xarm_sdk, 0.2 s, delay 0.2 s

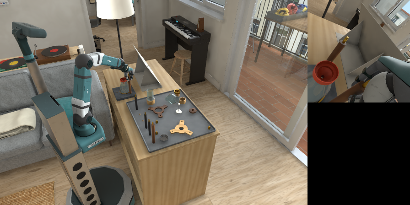R 578 217 175, 2 2 -100, 94 34 3, 9, tips 14 32 124, 21 60 125, 4 52 125. Base. Camera -251 -1056 1094, 51 60 -62, 74 -67 -4
arm.set_servo_cartesian([577.8, 216.6, 174.7, 178.4, -0.9, 109.9])
arm.set_gripper_position(81)
arm.move_thumb(14.2, 32.1, 123.9)
arm.move_index(21.1, 59.9, 125.4)
arm.move_middle(4.2, 52.5, 125.2)
base.move(0.0, 0.0, 0.0)

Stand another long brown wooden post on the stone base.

arm.set_servo_cartesian([577.1, 216.1, 164.4, 178.4, -1.0, 110.0])
arm.set_gripper_position(0)
arm.move_thumb(16.1, 48.9, 118.2)
arm.move_index(20.1, 45.1, 119.5)
arm.move_middle(4.4, 50.3, 124.1)
